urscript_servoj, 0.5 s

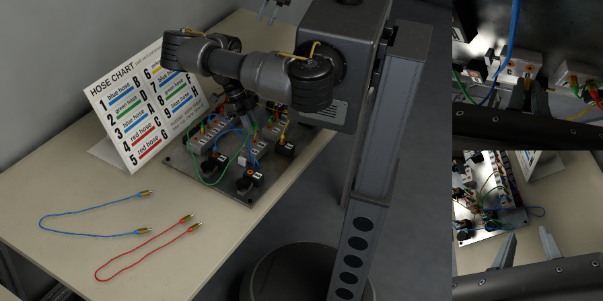R joints 105 92 -109 116 -60 22 -130, 384 -440 244, 20 54 -82, 94 -35 0, 40. L joints 83 -11 -116 94 -65 21 1, 280 -23 94, -48 12 -87, -25 -97 0, 13. Torso joints 872. Base. Camera -114 1291 1232, 26 -70 -67, -93 -36 1
servoj([1.8272, 1.5993, -1.9085, 2.0333, -1.0493, 0.3819, -2.2738]) # right
rq_move(161) # right
servoj([1.4509, -0.1989, -2.0252, 1.6418, -1.1389, 0.3746, 0.0188]) # left
rq_move(224) # left
set_torso([0.872])
set_base([0.000, 0.000, 0.0000])

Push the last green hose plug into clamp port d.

servoj([1.4278, -0.2055, -2.0458, 1.6134, -1.1307, 0.3631, -0.0015]) # left
rq_move(255) # left
set_base([0.000, 0.000, 0.0001])
